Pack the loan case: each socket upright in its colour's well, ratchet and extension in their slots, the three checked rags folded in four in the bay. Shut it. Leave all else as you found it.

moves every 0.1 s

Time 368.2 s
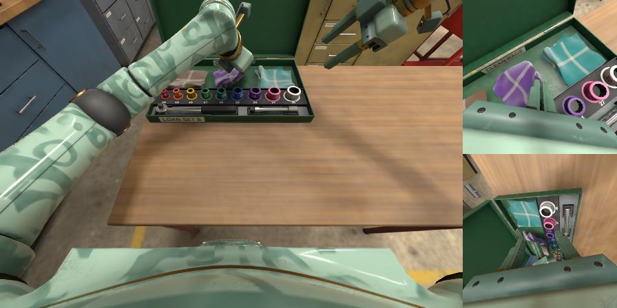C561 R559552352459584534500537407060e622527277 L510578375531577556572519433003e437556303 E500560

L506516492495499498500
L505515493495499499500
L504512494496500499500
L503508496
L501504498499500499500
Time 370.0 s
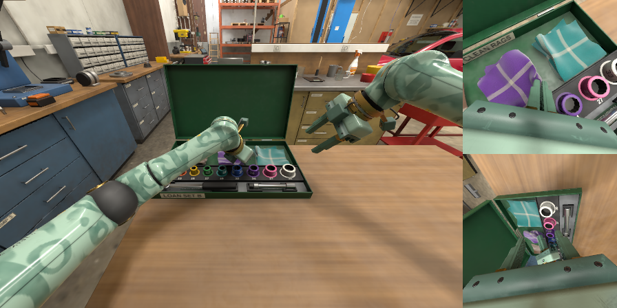C534 R559562346459584534500537407060e622536271 L513596366533580550573512433003e439569296 E500534

hold
hold
hold
hold
hold
hold
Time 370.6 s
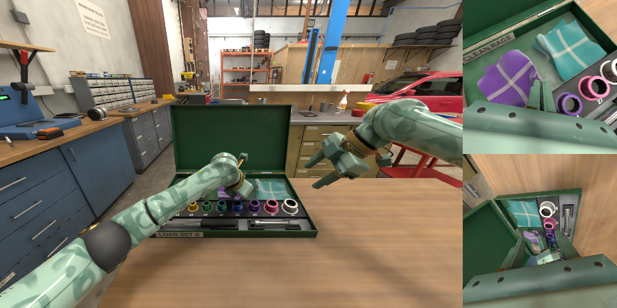C526 R559565345459584534500537407060e622540270 L513599366533580550573512432003e439572296 E500526

L500499499500500500519
hold
hold
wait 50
L499494498
L497487497
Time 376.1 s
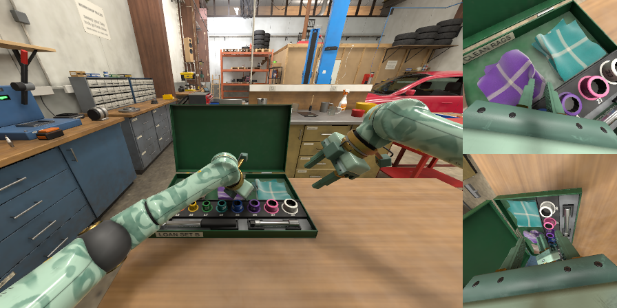C526 R559565345459584534500537407060e622540270 L513598365533580550573512432022e439572296 E500526

L496480495
L496476493
L496474493
L496474493
L497476494
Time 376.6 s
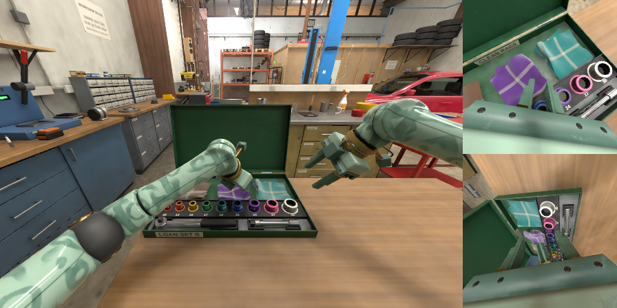C526 R559565345459584534500537407060e622540270 L511587363533580550573512433022e436566297 E500526

L497479495
L498486497
hold
hold
hold
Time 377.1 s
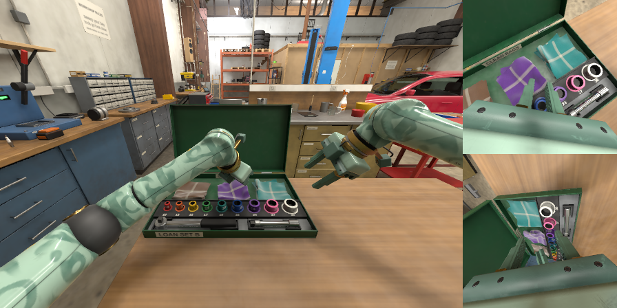C526 R559565345459584534500537407060e622540270 L510581361533580550573512432022e435563298 E500526

L500499499
hold
R500499501501500499480 L499498499501500500518
R501498504502498497500 L498494498502501502500
R501496507504496494500 L496489498503502505500
R501495510505495493500e494493506 L496484498504503507500
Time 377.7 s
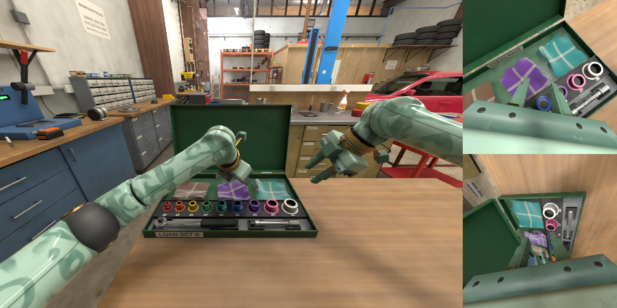C526 R559564347462585536506541409040e621539271 L509578361530580552571518432040e435562298 E500526

R502495512506495492500 L496482498505504507500
R502496513506494491500 L496480498505504508500
R501496514507494490500 L495479499505504508500
R501494516507493489500 L496477499506504509500
R502493517508493489500 L495476498506505510500
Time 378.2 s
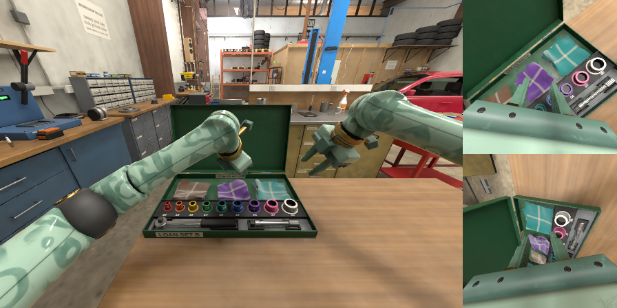C526 R560562355472587542524548416040e617536276 L507567360522578558561535429040e436555299 E500526

R501493518508493489500 L494474497506505510500
R501493519508492488500 L493473498507505510500
R501492519509492487500 L493473499507505511500
R501492518509492487500 L495472499507505511500
R501491519509492487500 L496473498507505511500
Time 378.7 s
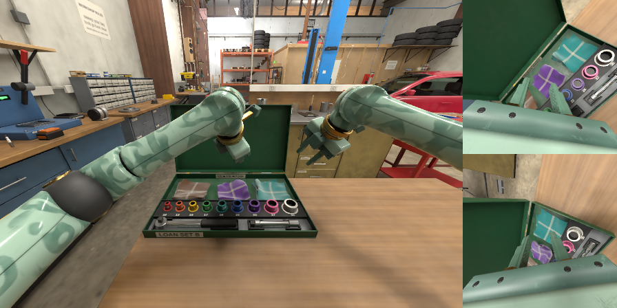C526 R561559365484584551546552428040e611535281 L504554360513574565546554429040e436545300 E500526

R501490521510491487500 L495474497507505511500
R501490521510491486500 L493474496507505511500
R503491521510491486500 L493473496507505511500
R503490521510491486500 L493472497507505511500
R502491521510491486500 L494472498507505510500
